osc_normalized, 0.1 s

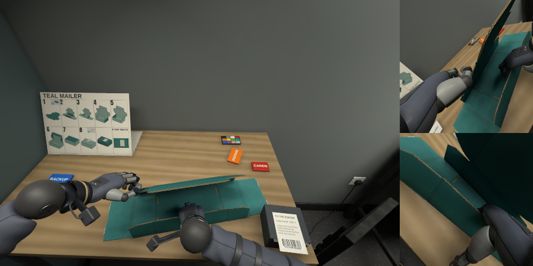R 396 45 878, -2 -7 -100, 96 27 -4, 96, tips 15 -13 123, 21 106 124, 4 107 124, -13 107 122, -28 104 102. L 412 230 1017, 5 -14 -99, -90 42 -11, 0, tips 53 -89 73, 23 -81 105, 4 -84 111, -13 -78 106, -32 -68 91. Base. Camera 132 1 1521, 77 2 -64, 3 -100 0

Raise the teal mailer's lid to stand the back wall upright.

[0.000, 0.000, 0.000, 0.000, 0.000, 0.000, -1.00, 0.000, 0.000, 0.000, 0.000, 0.000, 0.000, 0.000, 0.000, 0.000, 0.000, 0.000, 0.000, 0.000, 0.000, 0.000, 0.006, 0.001, -0.005, 0.000, 0.000, 0.000, 1.00, 0.000, 0.000, 0.000, 0.000, 0.000, 0.000, 0.000, 0.000, 0.000, 0.000, 0.000, 0.000, 0.000, 0.000, 0.000, 0.000, 0.000, 0.000]
